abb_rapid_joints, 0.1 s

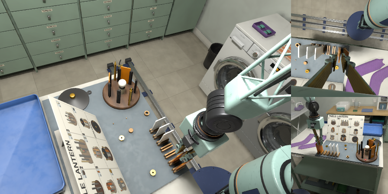R joints 43 26 142 -1 12 -42, 367 -318 962, 0 0 -100, 0 100 0, 18. Torso joints 155. Camera 712 -229 1686, -38 -43 -82, -87 48 15
MoveAbsJ [43.2,25.5,142.3,-0.6,12.3,-42.4], vmax, fine, tool0;
g_MoveTo 18.0;
Set_torso [155.0];

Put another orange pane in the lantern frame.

MoveAbsJ [43.2,25.5,142.3,-0.6,12.3,-42.3], vmax, fine, tool0;
g_MoveTo 0.0;
